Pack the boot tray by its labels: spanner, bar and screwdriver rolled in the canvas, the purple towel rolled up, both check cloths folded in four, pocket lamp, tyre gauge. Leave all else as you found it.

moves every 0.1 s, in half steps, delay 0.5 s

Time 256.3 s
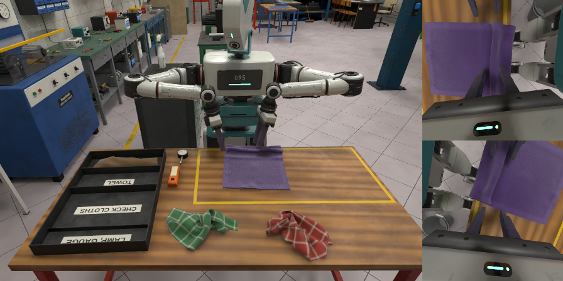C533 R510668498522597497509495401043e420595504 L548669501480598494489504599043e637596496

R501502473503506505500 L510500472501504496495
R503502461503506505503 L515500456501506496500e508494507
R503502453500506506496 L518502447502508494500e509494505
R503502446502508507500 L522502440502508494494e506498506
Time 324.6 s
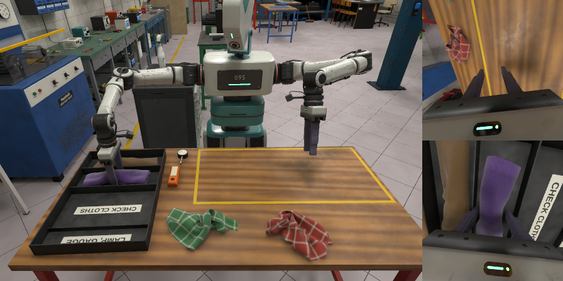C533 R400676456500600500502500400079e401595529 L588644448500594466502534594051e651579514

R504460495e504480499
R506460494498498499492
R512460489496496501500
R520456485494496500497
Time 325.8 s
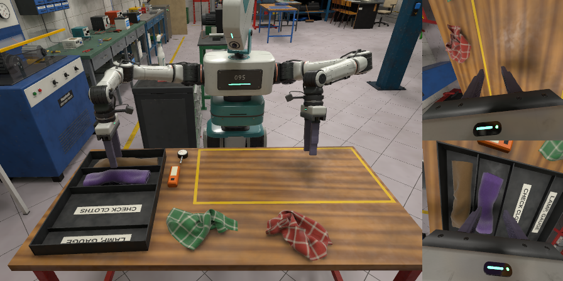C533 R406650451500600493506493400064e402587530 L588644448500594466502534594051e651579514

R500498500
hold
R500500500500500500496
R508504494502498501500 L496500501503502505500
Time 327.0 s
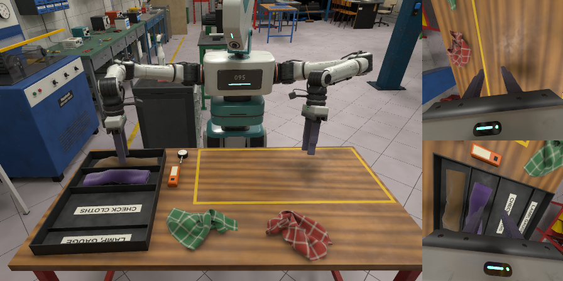C533 R418643444502599488515488402048e404584527 L586643448489594469501531595051e653581516

R554518463502494501500 L470492507508506528500
R549522468502494501500 L470492509509508530500
R546526471502494501497 L471490511509506530500
R545534473502494501507 L473492510508506528500
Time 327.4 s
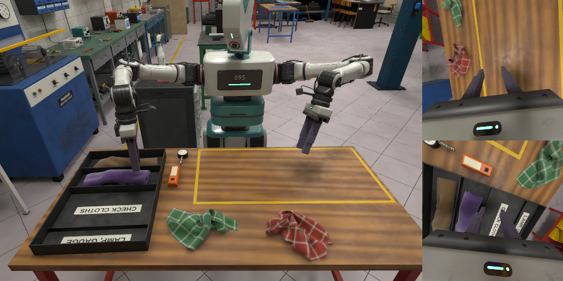C533 R431646435501600492521492403039e412582515 L580642450469592475499526597051e656585518

R545540473502494501500 L472492508508506528500
R546546471502494501500 L475492506508506528500
R544548470502494501496 L477492507506506525500e503512503
R540548475502494501500 L479490506507504523500
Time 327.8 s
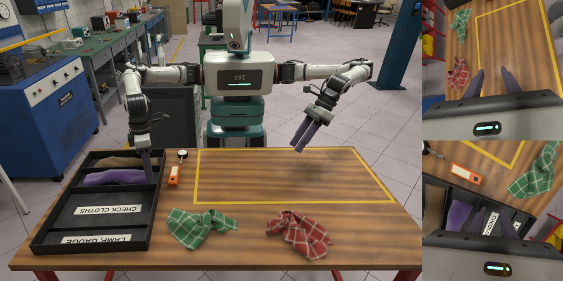C533 R443651428501600494526494404036e422583505 L574640452449584483499519598051e658590520

R535544478502494501494 L481490506505504523500
R529536482502494501504 L485494508506506521500
R522528486 L487494506506504519500
R512516489500498500500 L491496503504502514500
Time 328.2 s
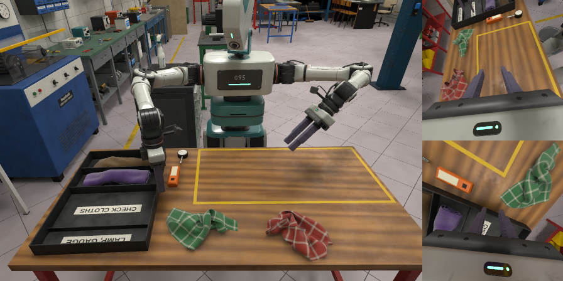C533 R452659422501600496530496405037e431587497 L569638454434574489500514599051e659594521

R504506495
hold
hold
hold
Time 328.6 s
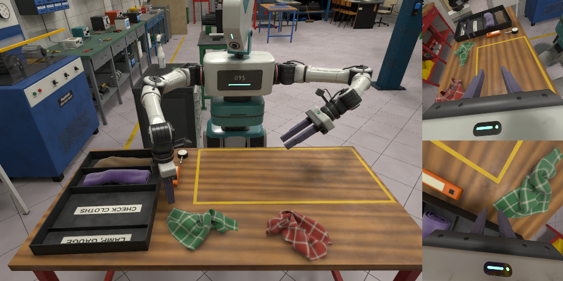C533 R460669417500600499535499406031e441593490 L564636455421561496502509600051e659597521

R500500500
hold
hold
R503508499500500500503
R504516499
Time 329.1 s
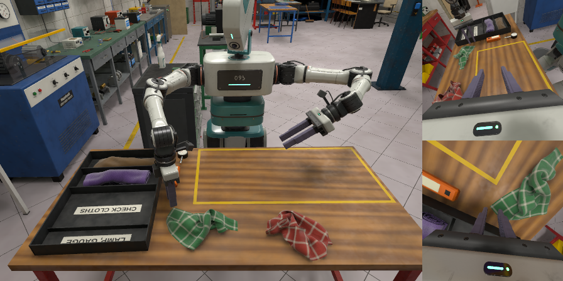C533 R461670416500600499535499406031e444595489 L564635455418557497502508600051e659599521

R505522497
R503526497502500501497
R503530497
R505530497
R503524497
R503516499
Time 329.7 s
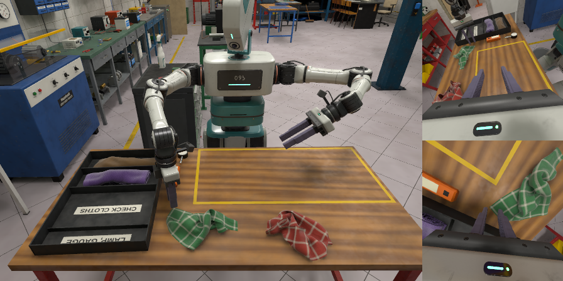C533 R462672416500600498535498406031e444596489 L564635455418557497502508600051e659599521

R502508501
hold
hold
R500502500
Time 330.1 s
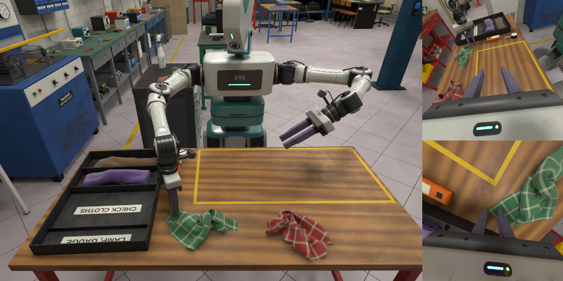C533 R463678415500600500535499406028e447600488 L564635455418557497502508600051e659599521

hold
R500504500
R500506500
hold
R500506500500500500495
hold
hold
R500508500
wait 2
R500506500500500500495
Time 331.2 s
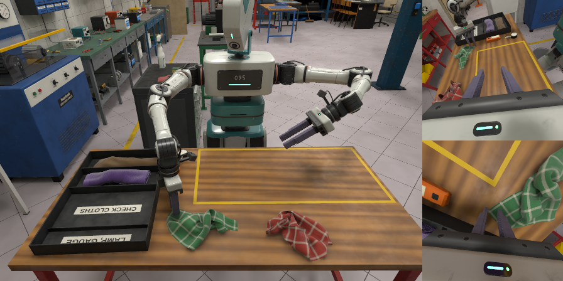C533 R463680415500600499535499406028e447601488 L564635455418557497502508600051e659599521

hold
R500508500502500501495
hold
R499506502500500500496
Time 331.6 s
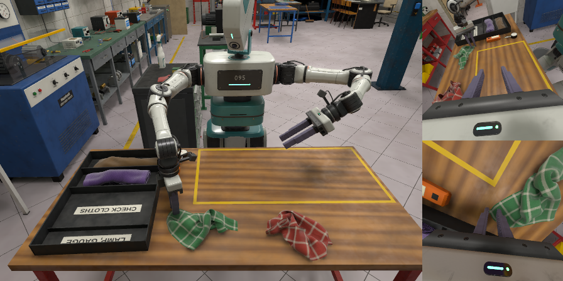C533 R463680415500600499535499406023e447601488 L564635455418557497502508600051e659599521

hold
R499508502500500500497
hold
hold
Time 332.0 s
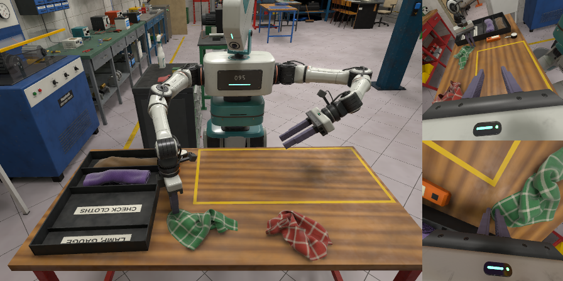C533 R463680415500600499535499406013e448601487 L564635455418557497502508600051e659599521

hold
R498506499
hold
R499508502
